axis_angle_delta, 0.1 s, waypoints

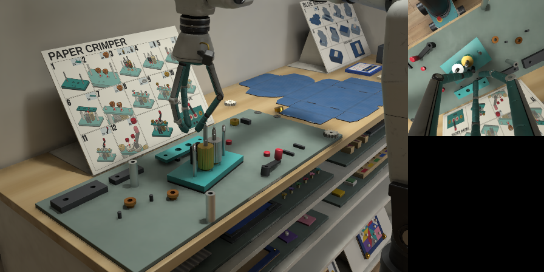R 483 71 119, 4 4 -100, 83 56 6, 17, tips 0 -16 199, 13 7 199, -13 6 199. Base. Camera -152 692 485, 63 -66 -40, -73 -69 -1

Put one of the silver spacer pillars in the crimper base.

position: 3.0 8.4 0.0; rotation: -0.12 0.08 0.99 16.2; gripper: 2.1; thumb: 0.0 -0.1 0.0; index: 0.1 0.0 0.0; middle: -0.1 0.1 0.0
base: 0.0 0.0 0.0
